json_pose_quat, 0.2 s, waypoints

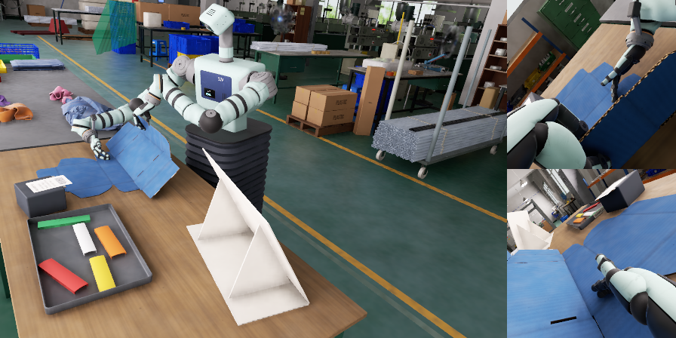R 503 -222 831, -58 78 -23, 81 51 -28, 0, tips 47 87 63, 18 89 104, 5 89 104. L 431 -108 946, -10 4 -99, -94 32 11, 0, tips 13 -24 103, 17 -33 102, 4 -34 101. Base. Camera 1376 1109 1462, -76 -51 -40, -59 80 10
{"right": {"position": [0.503, -0.222, 0.831], "rotation": [0.588, -0.453, -0.641, -0.196], "gripper": 0.000, "thumb": [0.047, 0.087, 0.063], "index": [0.018, 0.089, 0.104], "middle": [0.005, 0.089, 0.104]}, "left": {"position": [0.431, -0.108, 0.946], "rotation": [0.031, 0.583, -0.811, -0.046], "gripper": 0.000, "thumb": [0.013, -0.024, 0.103], "index": [0.017, -0.033, 0.102], "middle": [0.004, -0.034, 0.101]}, "base": [0.000, 0.000, 0.000]}

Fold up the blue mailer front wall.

{"right": {"position": [0.503, -0.223, 0.828], "rotation": [0.589, -0.457, -0.638, -0.191], "thumb": [0.047, 0.087, 0.062], "index": [0.018, 0.090, 0.104], "middle": [0.000, 0.093, 0.104]}, "left": {"position": [0.447, -0.113, 0.957], "rotation": [0.034, 0.582, -0.811, -0.049], "thumb": [0.016, -0.049, 0.093], "index": [0.015, -0.020, 0.094], "middle": [0.005, -0.023, 0.091]}}
